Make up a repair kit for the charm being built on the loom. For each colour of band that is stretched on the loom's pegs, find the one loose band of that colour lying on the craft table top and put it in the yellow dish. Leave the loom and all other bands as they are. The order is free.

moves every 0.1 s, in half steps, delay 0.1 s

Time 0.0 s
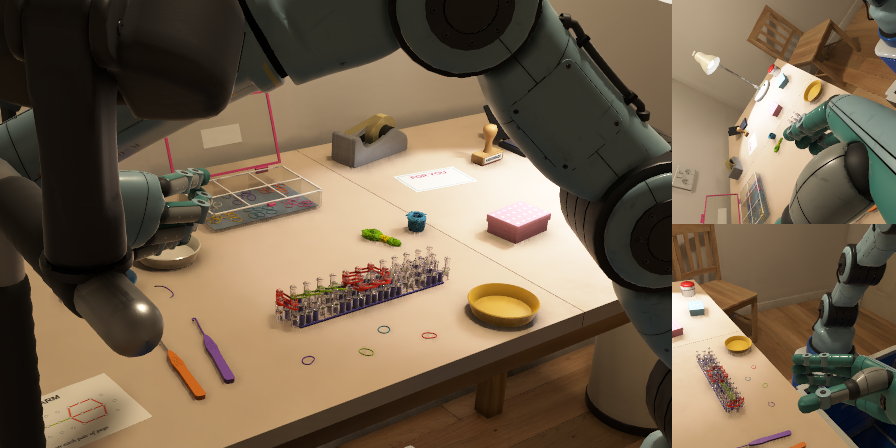C524 R454589482496512599596529500114t518487647i525624648m505625649r485625645l467623622e525533433

hold
Rm500498500
Ri497500500m500477498r500488501l500497501
Ri495500500m500448482r500451492l502474508
Ri494500499m502436454r502430465l507437495
Rm503455450r503442437l509429462
Rm502481465r503474445l506454446
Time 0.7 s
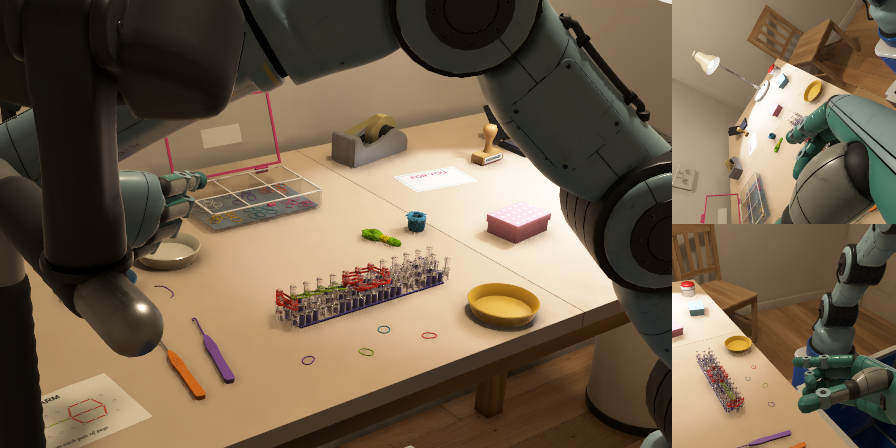C524 R454589482496512599596529500086t518487647i519621649m506561616r486561622l471573626e525533433

Rl501488458
Rm500498492l500500484
Ri499501500m500500494r500500498l500502493
R505502511499496496500t500503501i499498500l501501496
R517504529499490490500t500507501i500494500
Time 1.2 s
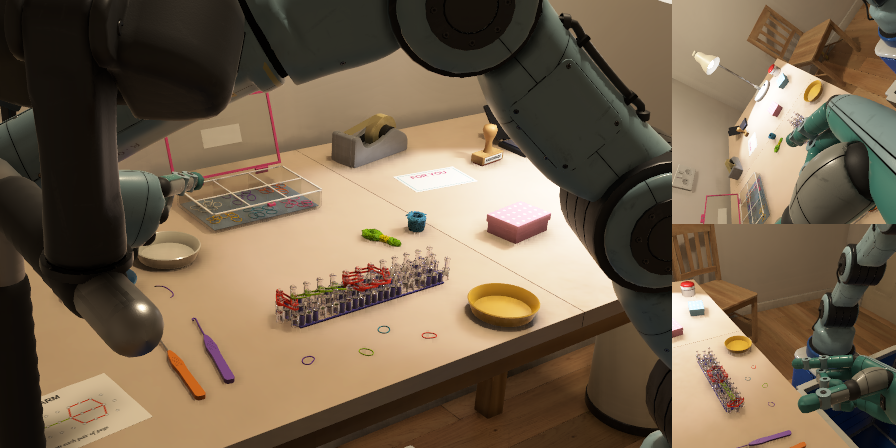C524 R454589482496512599596529500081t518487647i518619649m507552589r488548579l474546573e525533433

R531508551499482482500t500510501i500491500
R546514572499476473500t500511500i500490499
R557516581497470468500t500510500i500490500
R561518582495468462500t500510500i500490498
R564518579495466462500t500510499i500490492
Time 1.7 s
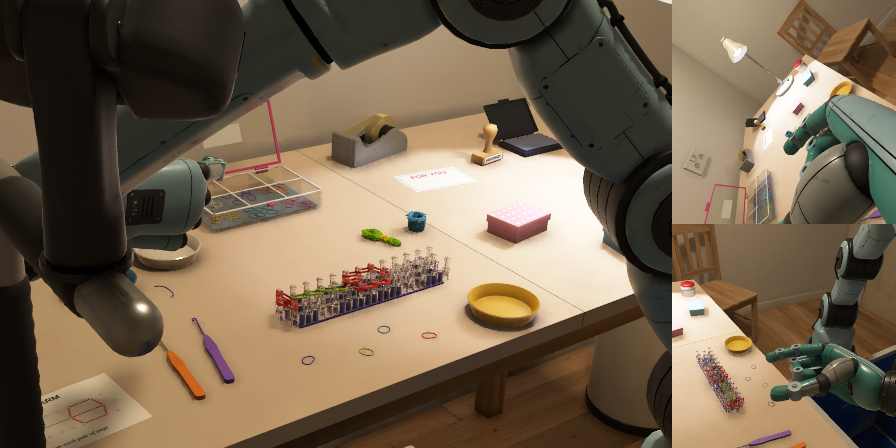C524 R459591492486514598598516512060t518501648i518606649m507552588r488548579l475546571e532528436

R565520573497466459500t500510495i500490486
R566522569497464461500t500511488i501491483
R566524562497464461500t501511483i502491488
R564524556495464462500t501508485i502491495
R564526550495466462500t501508491i501491499
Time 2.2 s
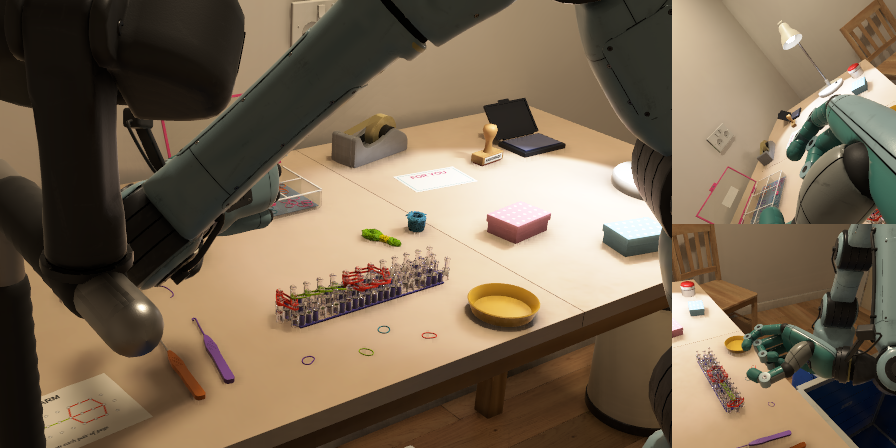C524 R472595508466523591592488538031t519521634i520587630m507552588r488548579l475546571e547521441

R562526542497466461500t501509497i501495500
R562528536497466461500t501509499i500496500
R561526530499464461500t501507500
R560526527499464461500t499498499i500495499m500500499r500500499l500500499
R557524523499464461500t500505497i502488495m500500497r500500497l500500497
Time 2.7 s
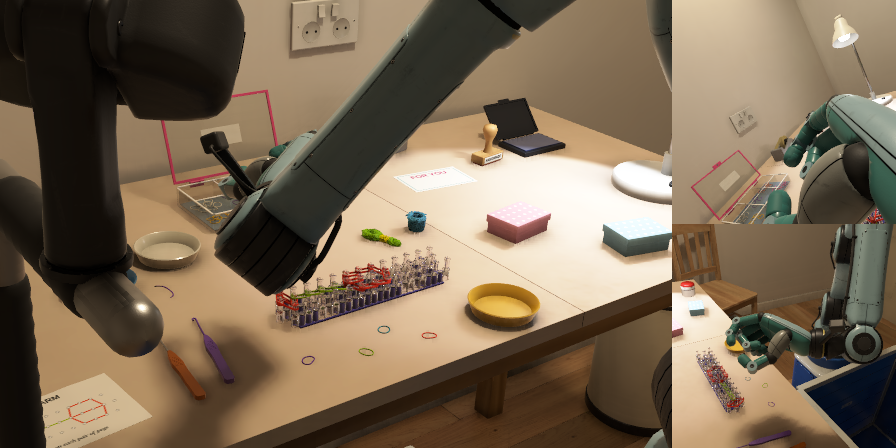C524 R483601516452535581574466558015t521533628i520579630m507552588r488548579l475546571e562515444

R556522521499464461500t500499500i500499500m500500501r500500501l501500500
R556522519499464461500t500502501i499504501r500500501l500500501
R557524519499466461500t500500502m500500502e594490494
R556528515500466463500e599500488
R555528511500466463500e603508483
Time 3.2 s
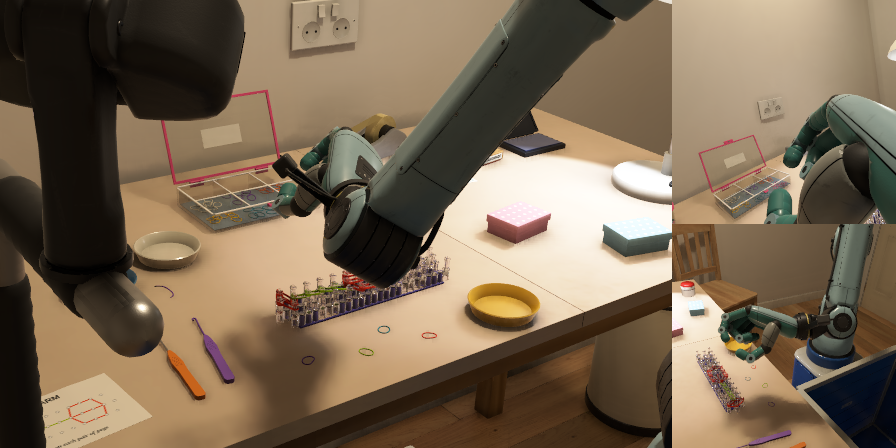C524 R493606520446548569548451573014t520533628i521578629m507552589r488548578l474546571e579511444

R554530507502464462500e605514474
R553528503502464462500e605518468
R552528502502464462500e602522458
R552526502502464462500e596522451
R550528500503464462500e588526445
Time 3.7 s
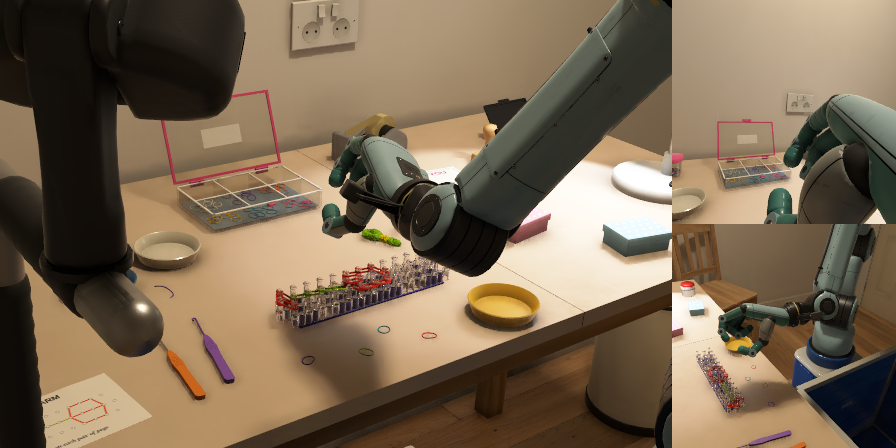C524 R505614521445563554512441580013t520534628i520579629m507551588r488548578l474546571e599514440

R547528497503464462500
R544528494503464462500e562524441
R543528492504464463500e555528436
R545530491504464463500
R545530489504464463500
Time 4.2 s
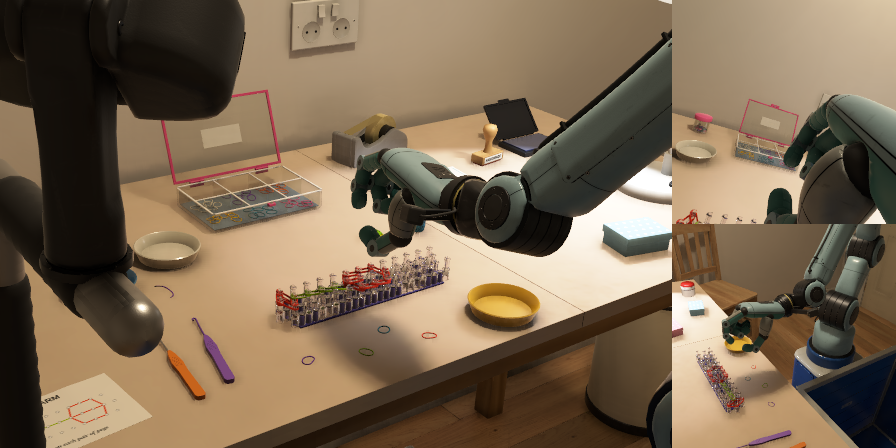C524 R514620519451576543476441577013t520534628i520579629m507551588r488548578l474546571e614519429

R545530489503464462500
R544530487503464462500
R543528490505464461500
R541530490506464463500e481492476
R540532493506464463500e473484491
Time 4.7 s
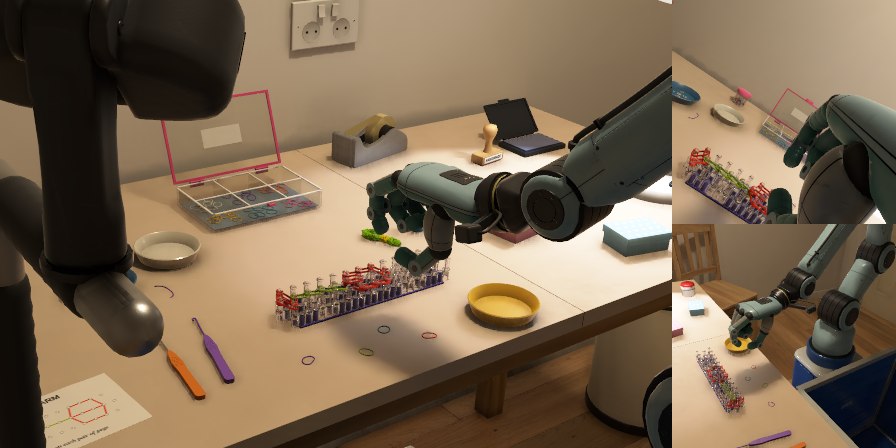C524 R523627517462586535443449564013t520534628i520579629m507551588r488548578l474546571e617522418

R539534491504464463500e471480500
R537534489503462462500e471482506
R535532490503462462500e476484509
R531534491505462461500e477486515
R529536492506464463500e476482526
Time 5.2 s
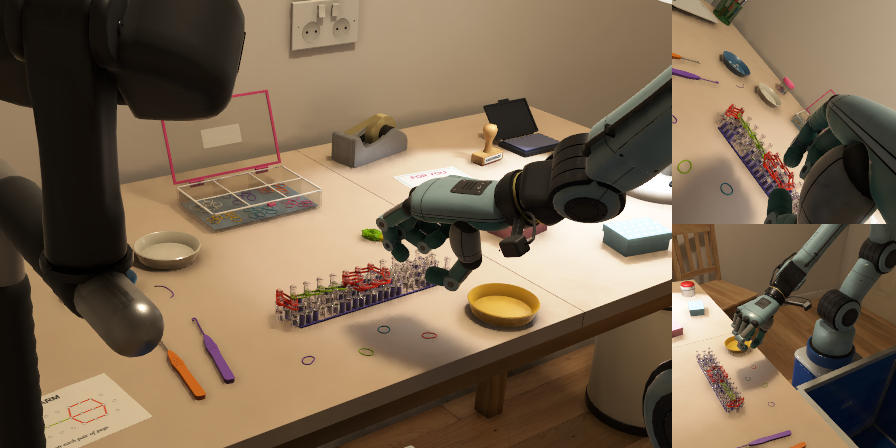C524 R531633515475592531420463546013t520534628i520579629m507551588r488548578l474546571e612519417

R527536492506464463500e478482531
R526532495506464463500e480482531
R522528496505466465500
R518526497506470469500
R513522501505476474500e487490529
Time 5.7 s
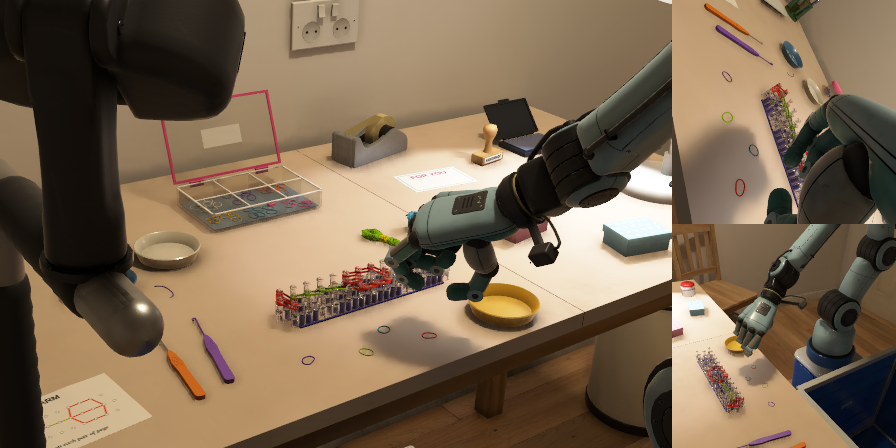C524 R538641513493594532403486520013t520534628i520579629m507551588r488548578l474546571e608516422

R509518502505480480500e492496521
R503510503502488485500e494498514
hold
R500502500
hold
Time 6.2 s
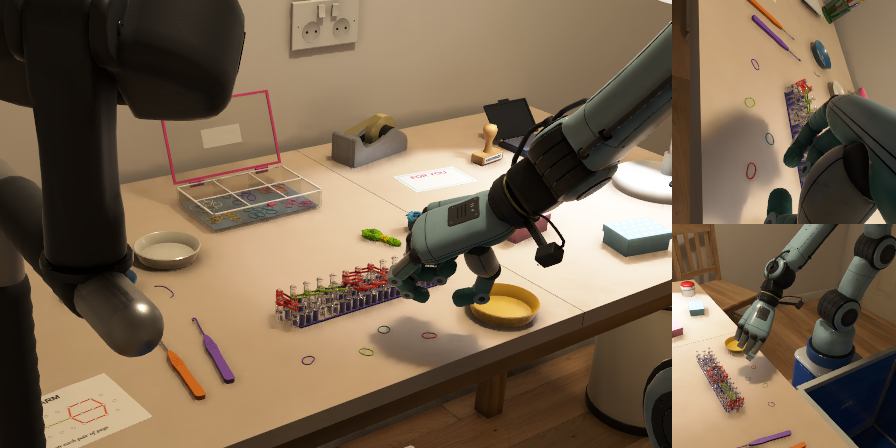C524 R539644514501594534400497510013t520534628i520579629m507551588r488548578l474546571e606514426

hold
R498502499494500502500
R495506497488500501500
R493512498480500502500
R491520498473500501500
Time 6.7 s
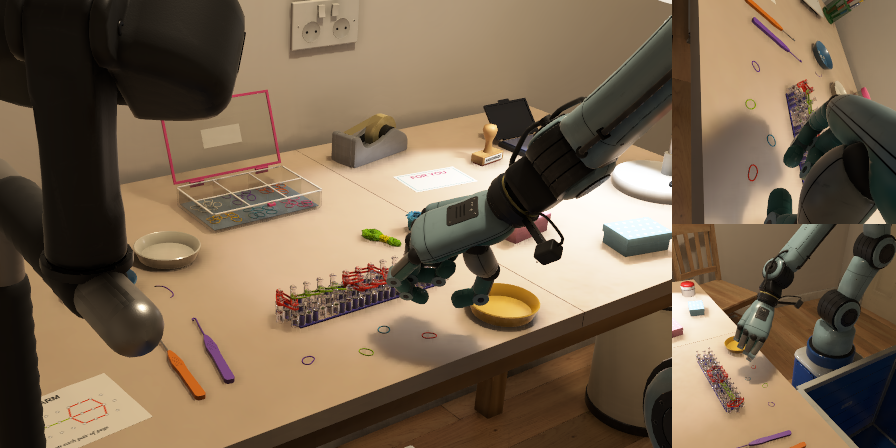C524 R539644513500595530401497510013t520534628i520579629m507551588r488548578l474546571e606514428

R491528498470500503500
R492534500468500503500
R494534500468500503500
R494532500470500504500
R496530499476500503500
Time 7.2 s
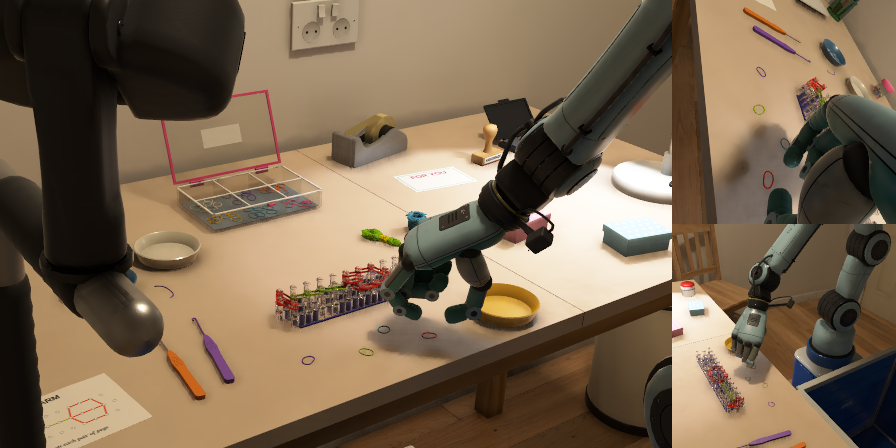C524 R537650512499600510401498510013t520534628i520579629m507551588r488548578l474546571e598512441

R498528499482500503500
R498524499
R499520498
R499514498
hold
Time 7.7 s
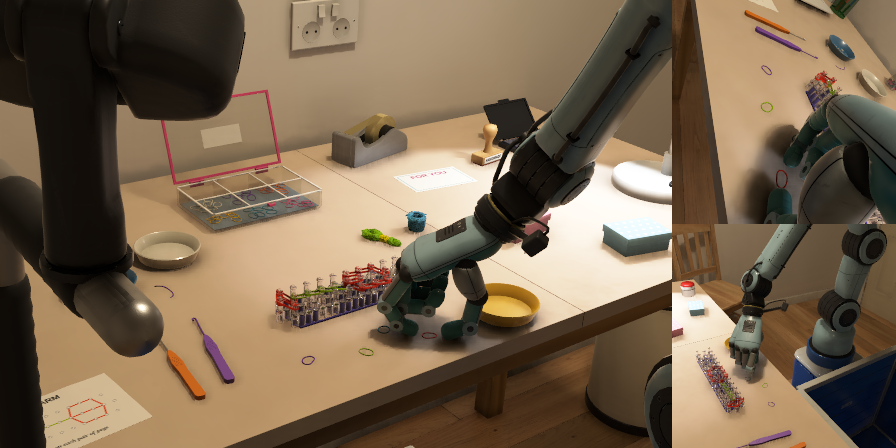C524 R537655511497600500401497510013t520534628i521578629m507551588r488548578l474546571e594513452

hold
Rt500499500i500500501
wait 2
Rt500503500i500498501
R502504499499500498500t500505500i500496501
hold
Ri500496501
Ri500496501
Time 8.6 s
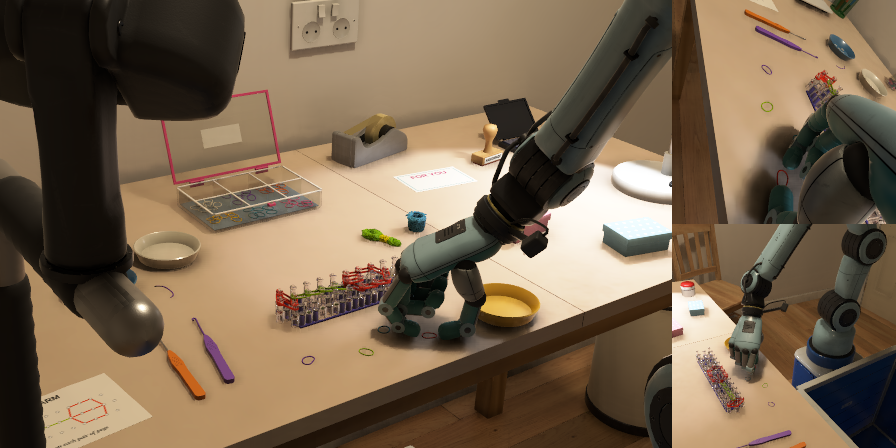C524 R537655511497600500401497510008t520538628i521575629m507551588r488548578l474546571e594513452

Ri500496501
Rt500502500i500496501
Rt500503500i500496501
Ri500496501
Rt500503500i500496501
Rt500504500i500496501
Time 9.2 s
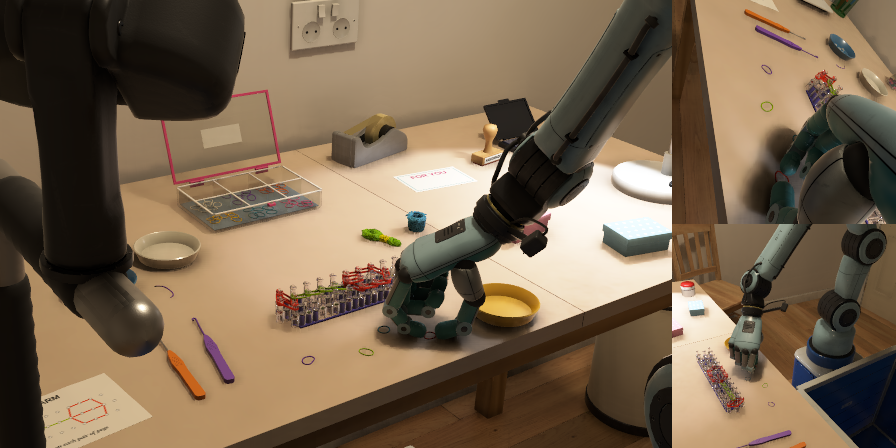C524 R537655511497600499401498510000t520541628i522568629m507551588r488548578l474546571e594513452

Ri500496501
Rt500504500i500496501
Rt500504500i500496500
Rt500504500i500496500
Rt500504500i500496500
R499502498t500504500
R499494498t500504500i500496500
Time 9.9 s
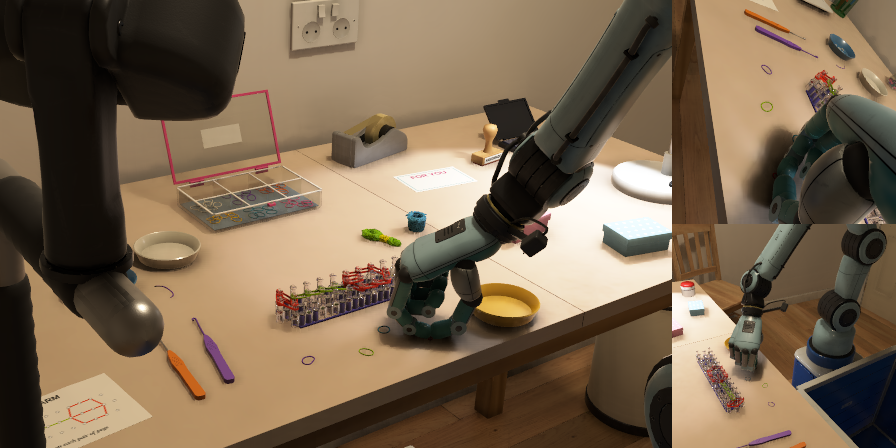C524 R537655511497600499401498510000t520548628i523561629m507551588r488548578l474546571e594513452

R499486498504500499500t500502499
R499476498510500499500t501503498i501497498m500501500l501500499
R499464498520500498500t501506496i501495496m500500497r500500497l501500497
R499456498532500497500m500500496
R498452499543500496500m500500496r500500496l501501497
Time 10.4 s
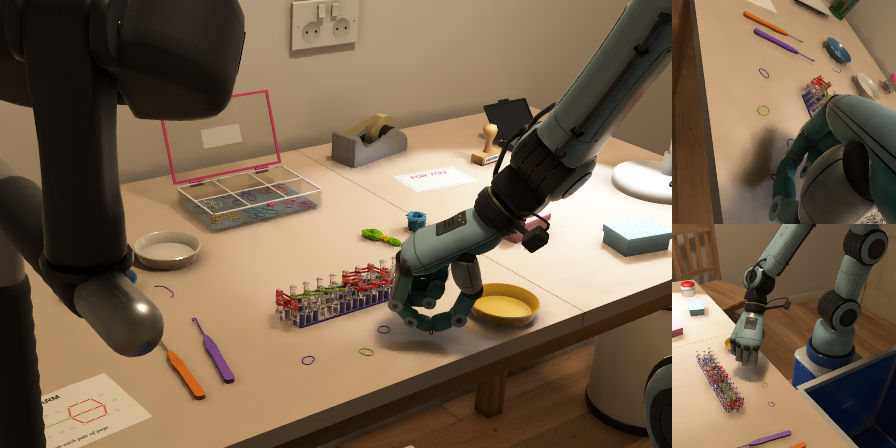C524 R537651511498600506401498510000t520548629i523561630m507552586r488548577l475546569e596512447

R499456496549500496500m500500496r500500497l501501497
R499468496543500496500m500500496r500500497l501501497
R501482496529500498500m500500496r500500497l500500497
Rm500500496r500501497l500500497
R500496500m500500496r500501497
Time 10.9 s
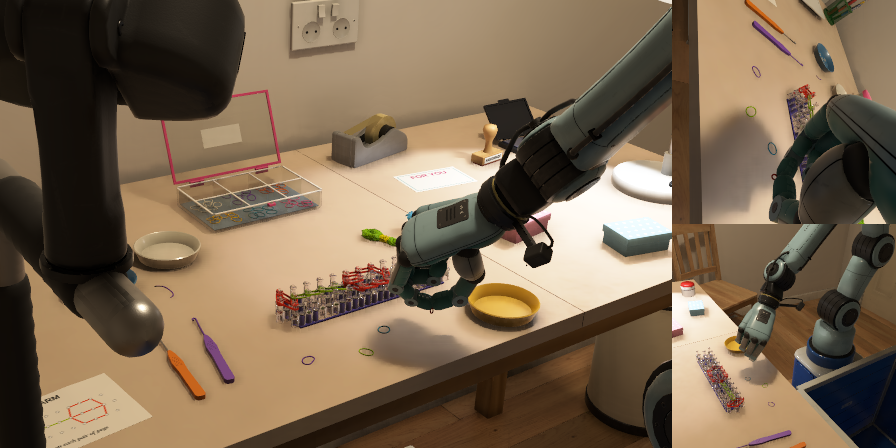C524 R536644512500595532400497509000t520548629i523561630m508552580r489548572l475547565e605513429

Rm500500497r500501497l500501497
Rm500501497r499501497
R500500500
Rm500502498r499502498l500501499
R507496504504500499500
R519490509508500498500r500502499
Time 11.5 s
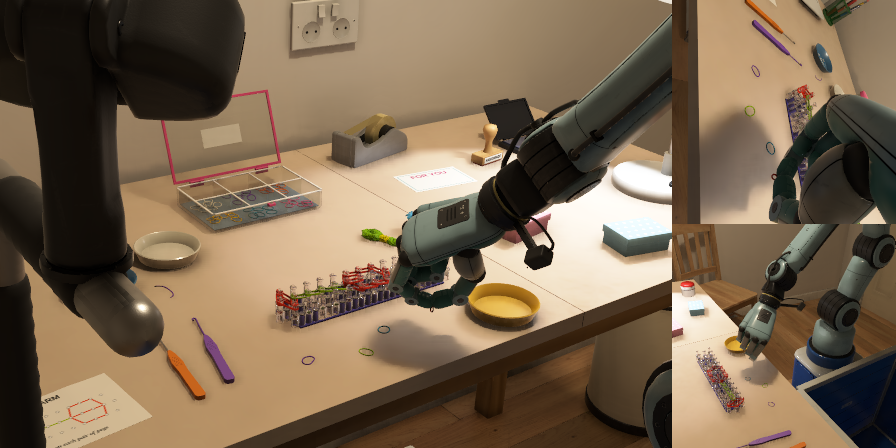C524 R536644512500594534400497509000t520548629i523561630m508553575r488550567l474549561e606514428

R542486523508498500500
R564482540502498499500
R580486554490498501500
R588492560473496501500
R589508557461496501500
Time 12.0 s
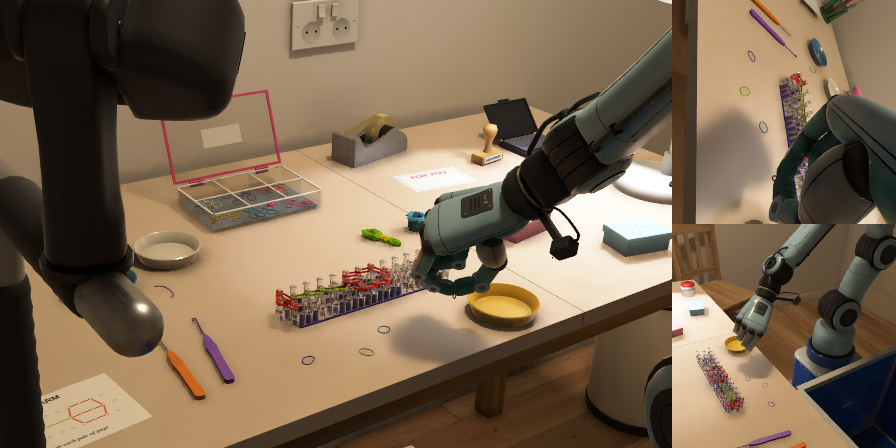C524 R545641518500593536400497508000t520548629i523561630m508554574r488551567l474549561e605514425

R586524552454498501500
R573540544456498500500
R553548533463498500500
R533550522471498500500
R518544511479500500500
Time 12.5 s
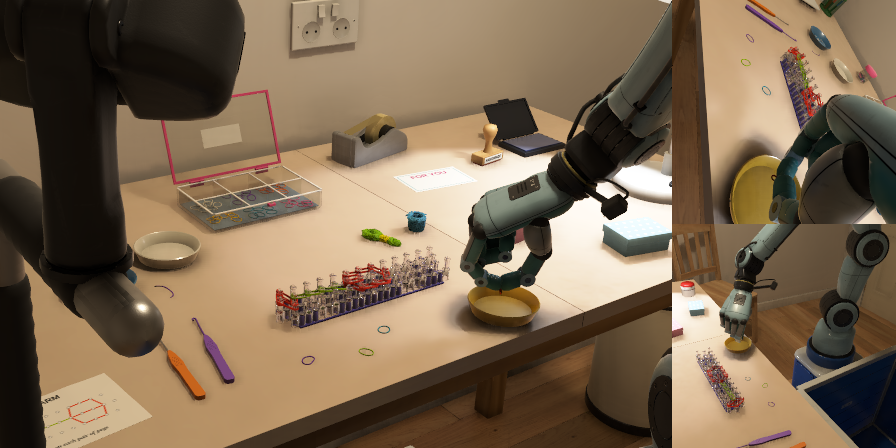C524 R560645526497599510400496507000t520548629i523561629m508554574r488551567l474549561e598511449

R507534504485500498500
hold
hold
R500502500500500500500
hold
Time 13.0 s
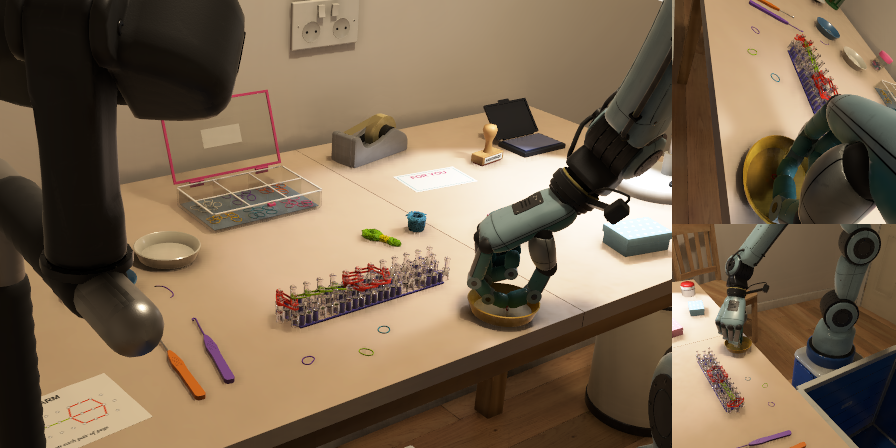C524 R563652527498600499400498506000t520548629i523561629m508554574r488551567l474549561e598513461

hold
hold
hold
R498500501t501503498i501499499m500499503r500499502l501499502
Rt500496499i499506500m500499504r500499505l501498507
Rt500492500i498511500m500498511r500496508l501498506
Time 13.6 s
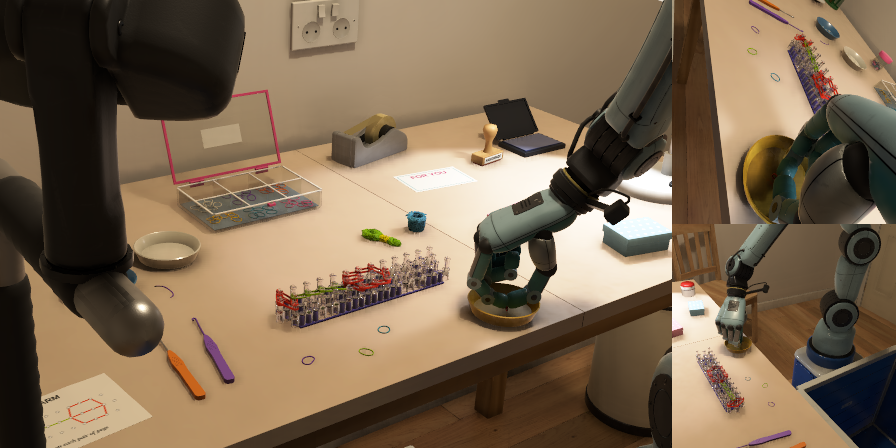C524 R563652527497600499400498506000t520548629i523561629m508554575r488551567l474549561e598513461

Rt500491500m500500507r500498509
Rm500500504l500500502
Ri500502500m500500503r500500503l500500502
Rm500500503r500500502l500500502
R500500500r500500501l500500502
Rm499500502
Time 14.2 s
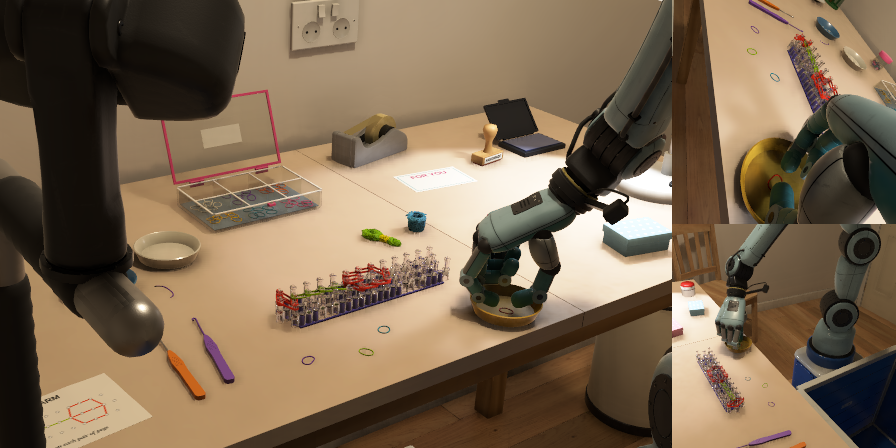C524 R562652528498600499400498506005t521540628i521572629m508552586r488548578l474547569e598513461

Rl501500501
Rl501499501
Rt500499501m500500501
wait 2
R498486499506498500500t500495500i499504500
R494470495513498501500t500491500i499506500
R482452487523494500500t500493500
R469442478531492499500t500498500
R451444468539488499500
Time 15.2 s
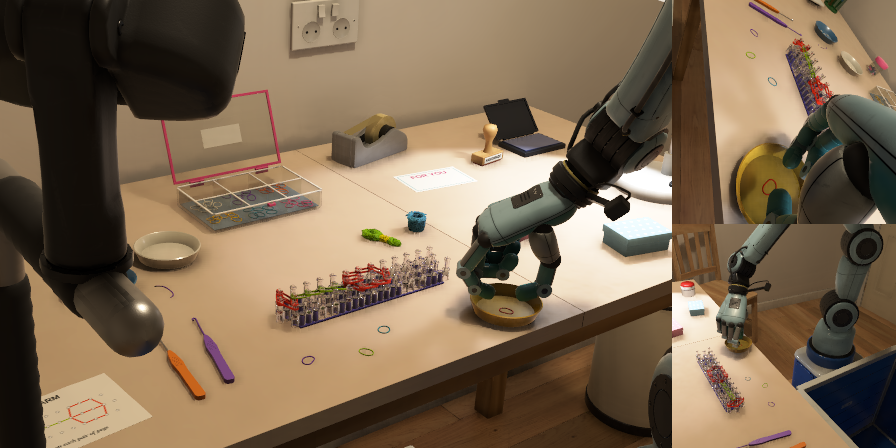C524 R561648527498600505400497505015t521532628i521577629m507552588r488548579l475546571e598512454

R439452461544486500500
R428464458546482501500e526514380
R421476456547480503500
R418486453545480506500
R418496447543480506500
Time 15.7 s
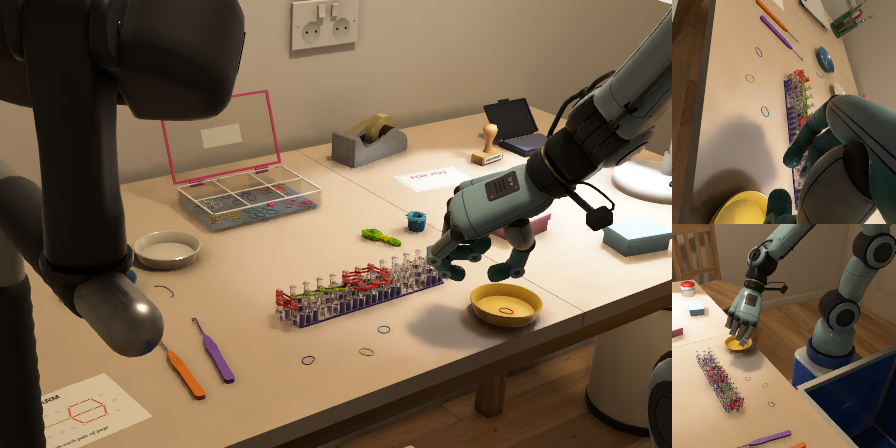C524 R549639521496594534400498494014t521533628i521578629m507552588r488548579l475546571e602512430

R411504438533478505500
R405510432520476505500
R404516434498476501500
R411518444480480497500
R423520458470484496500
